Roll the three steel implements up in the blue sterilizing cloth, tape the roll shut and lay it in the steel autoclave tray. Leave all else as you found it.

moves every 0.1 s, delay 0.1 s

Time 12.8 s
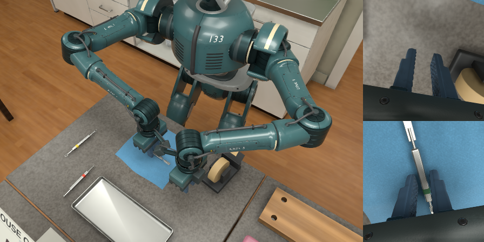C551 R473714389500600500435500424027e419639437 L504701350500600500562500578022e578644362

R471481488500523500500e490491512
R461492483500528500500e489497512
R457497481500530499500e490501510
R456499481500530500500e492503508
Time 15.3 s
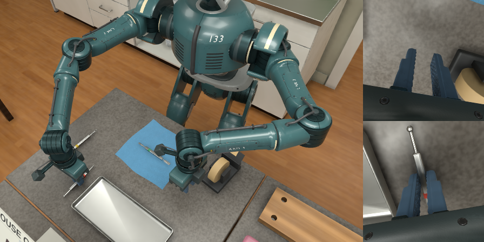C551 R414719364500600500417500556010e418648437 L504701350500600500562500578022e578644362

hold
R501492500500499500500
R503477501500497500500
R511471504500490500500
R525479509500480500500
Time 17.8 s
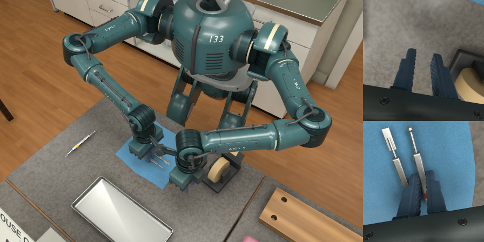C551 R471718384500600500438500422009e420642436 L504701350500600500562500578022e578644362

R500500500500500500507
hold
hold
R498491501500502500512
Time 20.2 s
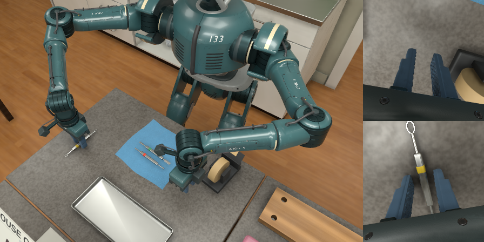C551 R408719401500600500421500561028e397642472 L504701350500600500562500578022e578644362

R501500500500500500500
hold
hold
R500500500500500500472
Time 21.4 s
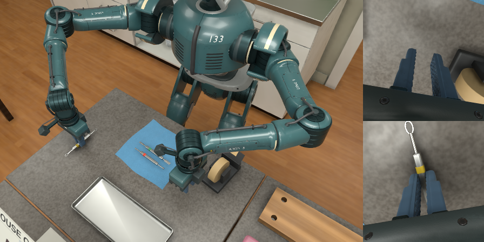C551 R409715401500600500419500559009e397640473 L504701350500600500562500578022e578644362

R532479497500479500500e504488493
R545491496500471501500e506491485
R550497496500469501500e507495481
R551499495500468500500e509497477
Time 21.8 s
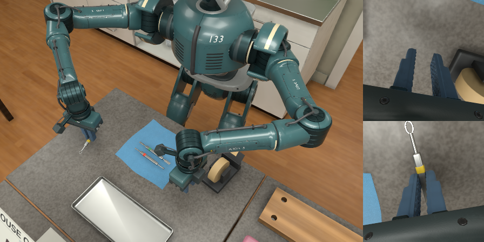C551 R425709399499600500403499525009e399637468 L504701350500600500562500578022e578644362

R551500495500468500500e511498474
R552501495500469500500e514497471
R551500496500469500500
R551500496500469500500
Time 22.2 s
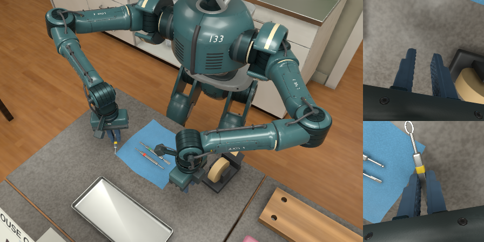C551 R447709397499600500402499479009e405635456 L504701350500600500562500578022e578644362

R551500495500469500500
R551501495500469500500
R551500495500469500500e525499469
R544506496500472500500e525500472
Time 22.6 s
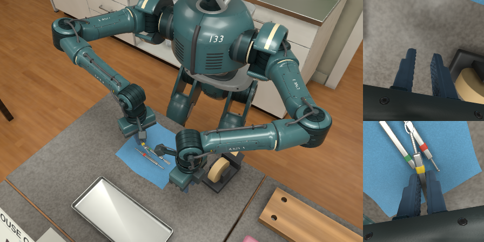C551 R469709395499600500422499438009e414636443 L504701350500600500562500578022e578644362

R532516497500478499500
R518522498500486499500
R507521499
R502515500
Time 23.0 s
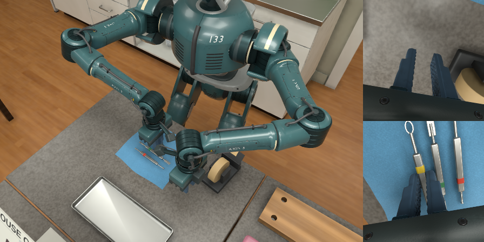C551 R478716394500600500438500421009e420640436 L504701350500600500562500578022e578644362

R500507500
hold
hold
R499500500500500500510
R500500500500500500507
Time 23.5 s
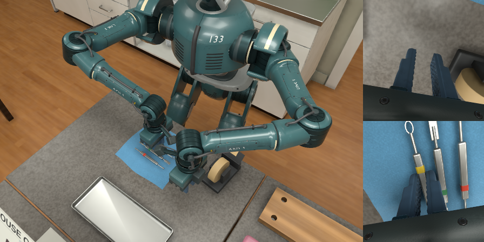C551 R478718394500600500438500422009e420641436 L504701350500600500562500578022e578644362

R500500500
hold
R499498500500500500506
R498487499
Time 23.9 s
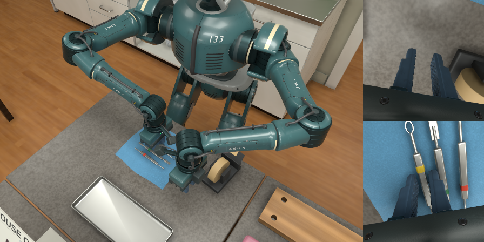C551 R478718394500600500438500422016e420641436 L504701350500600500562500578022e578644362

R494475498 L497500501
R479474494 L482503508
R465482490 L465507516
R455490487e484496518 L456509520
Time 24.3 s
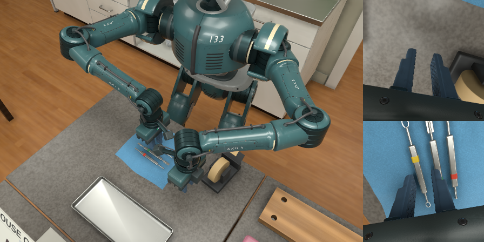C551 R472709392500600500438500422022e416637441 L499702352500600500562500578022e572645361

R452494486e485497518 L455509520
R451495485 L456509520
R454495486 L459509518
R471497491 L474505511
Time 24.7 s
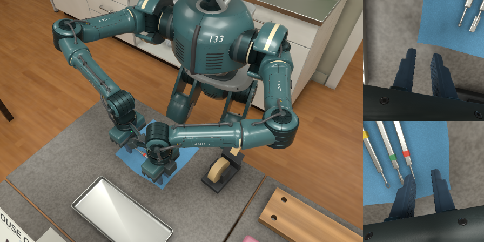C551 R452707386501600500438501422022e410637448 L480706361500600500562500578022e553647364

hold
L500500500
R501500500
R500502500 L500502500e501497500
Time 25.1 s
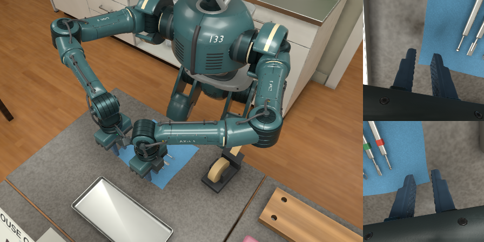C551 R447706385500600500438501422022e409637448 L476706363500600500562500578022e551648364

R500513501 L504513500
R501524501 L506523499
R501527500 L505527499
R500524500 L503524500
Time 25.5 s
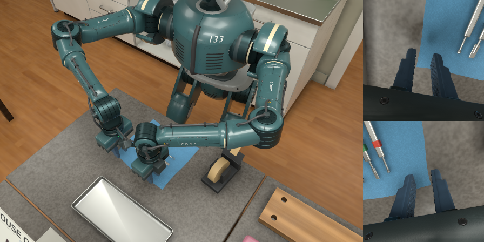C551 R448713385500600500438500422022e409641447 L477713362500600500562500578022e552651364

R500518500e500505499 L501518500
R500513500 L500513500
R500507500 L501510500
R500505500500500500500
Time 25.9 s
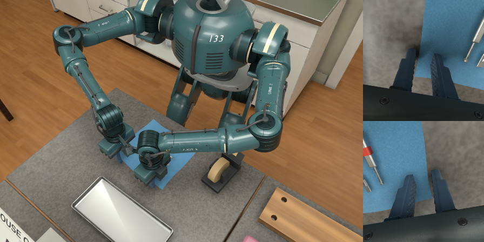C551 R448719385500600500438500422022e410643447 L478718363500600500562500578022e552653364

hold
hold
R500504500 L500507500
R500503500500500500478 L500504500500500500478
L500503500
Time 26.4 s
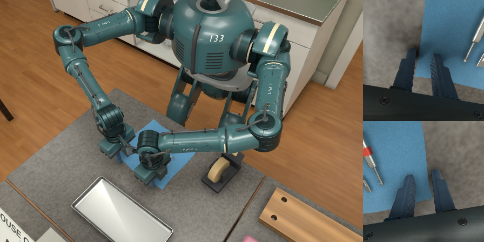C551 R448719385500600500438500422022e410643447 L478718363500600500562500578021e552653364

hold
hold
hold
hold
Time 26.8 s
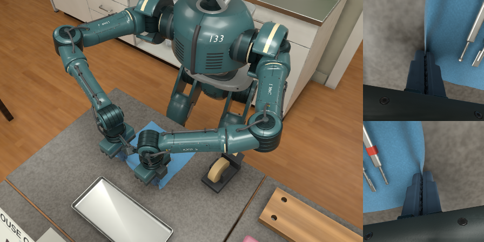C551 R448719385500600500438500422002e410643447 L478718363500600500562500578002e552653364

hold
hold
R501494503498500501500 L502494501498500501500
R503485506496500503500 L504485504496500503500
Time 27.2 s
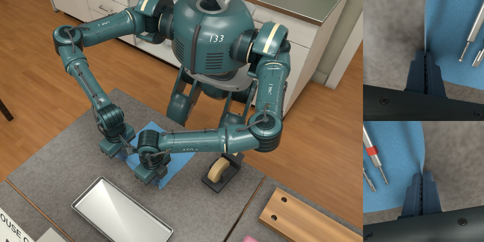C551 R448718386499600499438499422002e409642447 L478717363499600499562501578002e553652364

R507480510493500506500 L507479509493500506500
R510482514492500507500 L510481513491500507500
R512486517490500508500 L512485516490500508500e521486497
R513489519489500509500 L514488518488500509500e522486498
